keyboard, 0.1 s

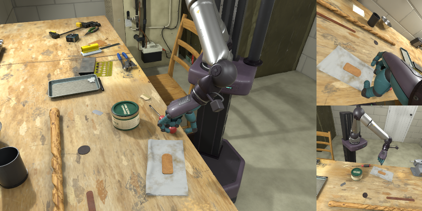R 65 524 591, 0 100 0, -100 0 1, 29, tips 16 16 107, 16 78 107, 6 43 74, -10 40 66, -21 39 60. Camera 1439, 0 57 82, 100 -1 0

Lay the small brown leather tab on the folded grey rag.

> d8 r17 w8
